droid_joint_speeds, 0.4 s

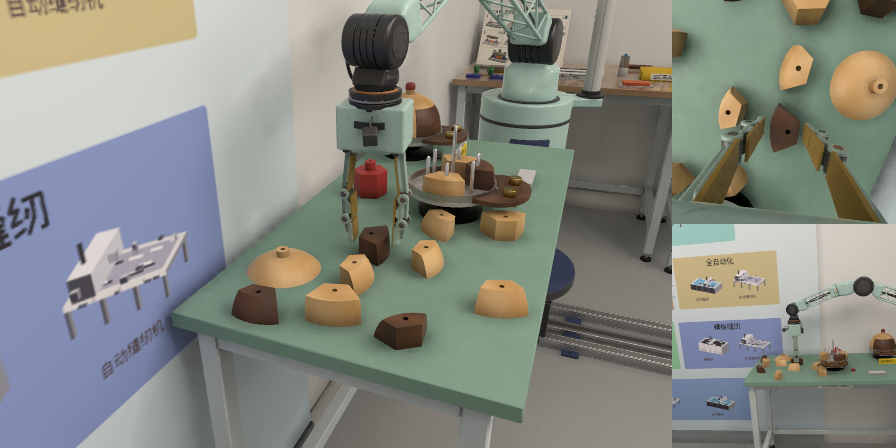R joints 25 63 48 0 69 -14, 984 -449 55, 0 0 -100, -19 -98 0, 72. Torso joints 41. Base. Camera 1923 -397 512, -90 -12 -43, -12 99 -2

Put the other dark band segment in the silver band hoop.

[0.00, 0.02, 0.01, 0.00, -0.03, 0.00, 0.59, 0.000, 0.000, 0.000, 0.000]
